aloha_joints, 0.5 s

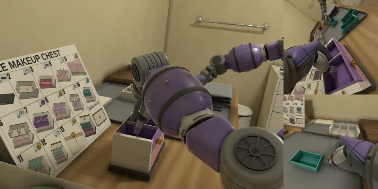R joints 118 81 -110 79 142 -37 -22, 521 -418 27, -2 54 -84, 100 -1 -3, 2, tips 15 35 124, 16 59 125, 7 44 67, -10 41 58. L joints 96 28 -52 85 79 -74 -48, 599 43 94, 25 1 -97, -4 100 0, 30, tips 15 -24 125, 21 -69 125, 4 -69 125, -13 -70 122. Torso joints 333. Base. Camera 419 728 426, 24 -92 -32, -95 -28 9
[1.669, 0.492, -0.915, 1.490, 1.373, -1.286, -0.833, 0.31, 0.015, -0.024, 0.125, 0.021, -0.069, 0.125, 0.004, -0.069, 0.125, -0.013, -0.070, 0.122, 2.065, 1.411, -1.916, 1.384, 2.485, -0.650, -0.388, 0.02, 0.015, 0.035, 0.124, 0.016, 0.059, 0.125, 0.007, 0.044, 0.067, -0.010, 0.041, 0.058, 0.333, 0.000, 0.000, 0.000]

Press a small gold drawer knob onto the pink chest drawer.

[1.669, 0.492, -0.915, 1.490, 1.373, -1.286, -0.833, 0.31, 0.015, -0.025, 0.124, 0.021, -0.069, 0.125, 0.004, -0.069, 0.125, -0.013, -0.070, 0.122, 2.081, 1.421, -1.911, 1.395, 2.460, -0.663, -0.361, 0.00, 0.016, 0.044, 0.122, 0.017, 0.052, 0.123, 0.007, 0.045, 0.063, -0.010, 0.042, 0.057, 0.333, 0.000, 0.000, 0.000]
